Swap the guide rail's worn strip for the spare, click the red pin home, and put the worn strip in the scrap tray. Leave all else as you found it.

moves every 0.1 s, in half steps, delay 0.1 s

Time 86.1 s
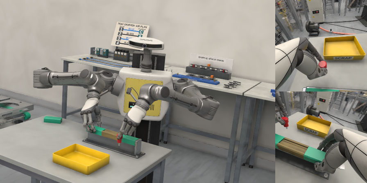C514 R461657686533592481450500413037t514523634i526575636m506577635r489543572e381619759 L492649646459591507516500599011t515469634i516432635m507451567r489453560e593625706

R501498503t500499500i500501500m501496500 Lt500478493
R498498504t500504499i500496499m500499499 Lt500477493
R489498511t501516497i499490498m499494498r500501497 Lt500477493
R474498520t503527493i498485497m499489496r500500497 Lt500478493
R452496532t503531490i498484495m499486495r500500497 Lt500478493
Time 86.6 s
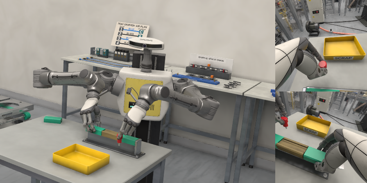C514 R460657686533592481450500413034t514524634i526574635m507575635r489543571e380618760 L492649646459591507516500599010t515468634i516432635m507451567r489453560e593625706

R433496541t503531490i498483495m500485495r500500497 Lt500478493
R424496548t503530490i498482495r500500497 Lt500478493
R421498549t503530490i498483495r500500497 Lt500478493
R426498547t503530490r500501497 Lt500478493
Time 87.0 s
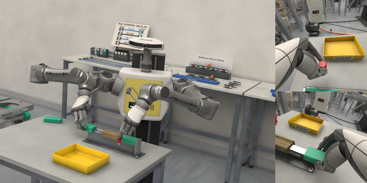C514 R447657694533592480450500414032t515526634i526574635m507574635r489544567e372615776 L491648646459591507516500599010t515468634i516432635m507451567r489453560e593625706

R435498542t503530490r500501497 Lt500478493
R446502536t503530490r500501497 Lt500478493
R455512529t503530490r500501497 Lt500478493
R471530518t503530490 Lt500478493
